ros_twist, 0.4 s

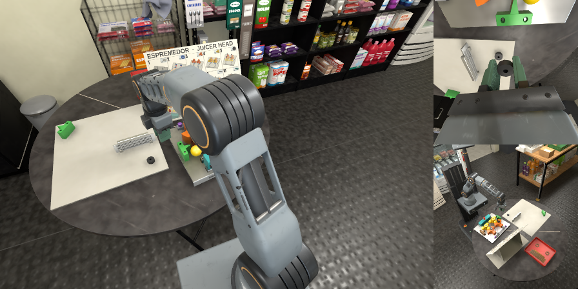R 540 142 158, 0 0 -100, -96 -30 0, 27. Base. Head -20 49. Camera 13 140 665, 62 -23 -75, -34 -94 0

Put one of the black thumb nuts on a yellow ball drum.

twist: {linear: {x: -0.006, y: -0.103, z: 0.000}, angular: {x: 0.01, y: 0.00, z: 0.68}}
gripper: {position: 0.000}
cmd_vel: {linear: {x: 0.000, y: 0.000}, angular: {z: 0.000}}
head: {pan: 0.00, tilt: 0.00}
